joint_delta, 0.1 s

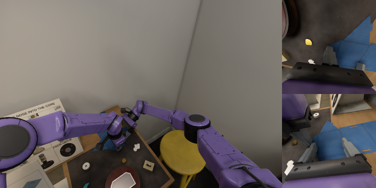R joints 67 24 90 49 117 85 -127, 562 -53 19, -25 81 -53, 95 30 0, 84. L joints 112 -11 38 77 122 56 152, 483 -43 18, -3 -1 -100, 95 32 -3, 0. Torso joints 818. Base. Camera 125 -31 664, 72 -28 -64, -36 -93 0

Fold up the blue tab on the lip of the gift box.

R496491495485493496494500 L486498496480499505489500 B500500500
